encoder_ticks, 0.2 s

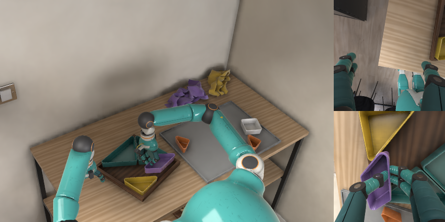R joints 115 51 -68 96 102 -100 64, 488 -80 87, -14 -3 -99, 98 14 -14, 0, tips 0 -8 145, 12 6 146, -12 6 146. L joints 126 86 -70 106 -68 104 -38, 468 275 210, 0 0 -100, 0 -100 0, 126, tips 0 75 145, 12 -74 147, -12 -74 147. Torso joints 357. Base. Camera -380 828 1469, 50 -57 -65, -71 -70 7
3361,2625,1270,3137,3211,909,2774,0,0,-8,145,12,6,146,-12,6,146,3484,3029,1256,3259,1274,3234,1621,126,0,75,145,12,-74,147,-12,-74,147,357,0,0,2048

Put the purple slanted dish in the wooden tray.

3359,2626,1269,3138,3210,909,2773,0,0,18,128,12,-13,135,-12,-15,135,3483,3029,1256,3259,1274,3233,1621,126,0,75,145,12,-74,147,-12,-74,147,357,0,0,2048
